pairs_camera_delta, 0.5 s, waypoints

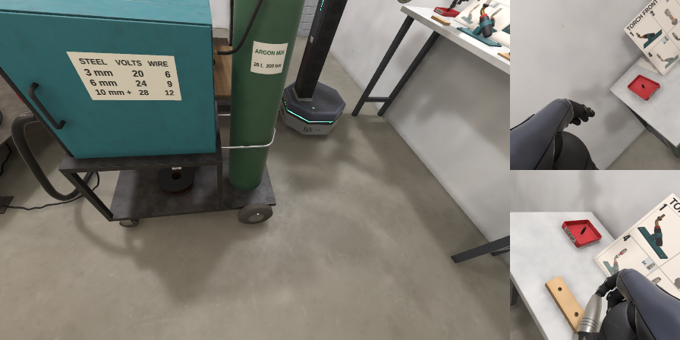R 1100 -904 1165, -15 60 78, 82 -36 44, 29, tips 15 17 124, 16 78 125, 6 45 63, -10 43 56, -22 42 50. L 1026 -1406 1218, -12 62 78, -99 -10 -7, 96, tips 15 12 123, 21 -106 124, 4 -106 125, -13 -107 122, -28 -104 102. Base. Camera 1193, 12 -62 -78

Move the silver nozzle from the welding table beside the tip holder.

R: position x=+54 y=-14 z=+57 rotation rx=+2.0 ry=-2.9 rz=-9.4 grip=-15 thumb thumb_x=+0 thumb_y=+9 thumb_z=-1 index index_x=+1 index_y=-10 index_z=-1 ring ring_x=+0 ring_y=+0 ring_z=+0 | L: position x=+0 y=+0 z=+0 | base forward=+1 left=+0 turn_left=+0.0
